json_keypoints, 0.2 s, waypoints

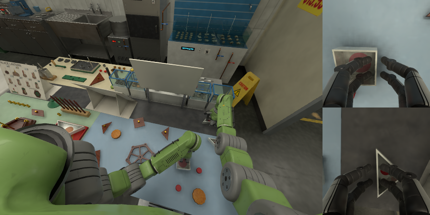R 633 -246 884, 0 0 -100, 98 22 0, 15, tips 18 -16 146, 18 16 147, -18 16 147, -18 -16 147. L 339 -71 881, 1 0 -100, 99 14 1, 18, tips 18 16 147, 18 -17 146, -18 -17 147, -18 17 147. Base. Camera 106 17 1656, 59 15 -79, 24 -97 0
{"right": {"points": [632.6, -246.4, 1003.6, 615.3, -250.1, 883.6, 649.7, -242.4, 883.6], "thumb": [18.5, -15.7, 146.5], "index": [18.4, 15.5, 146.8], "middle": [-18.4, 15.9, 146.7], "ring": [-18.4, -15.5, 147.0]}, "left": {"points": [338.6, -70.8, 1000.6, 358.1, -68.7, 880.7, 320.8, -73.8, 880.5], "thumb": [18.5, 16.5, 146.8], "index": [18.4, -17.1, 146.4], "middle": [-18.4, -16.9, 147.0], "ring": [-18.4, 16.8, 146.8]}, "base": [0.0, 0.0, 0.000]}

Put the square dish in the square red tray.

{"right": {"points": [632.8, -246.3, 1003.6, 618.1, -249.4, 883.6, 647.3, -242.9, 883.6], "thumb": [18.5, -12.2, 146.5], "index": [18.4, 11.0, 146.8], "middle": [-18.4, 11.9, 146.7], "ring": [-18.4, -10.5, 147.0]}, "left": {"points": [338.7, -70.8, 1000.7, 355.7, -69.0, 880.8, 323.5, -73.4, 880.6], "thumb": [18.5, 12.5, 146.8], "index": [18.4, -14.1, 147.4], "middle": [-18.4, -12.0, 147.0], "ring": [-18.4, 12.8, 146.8]}}
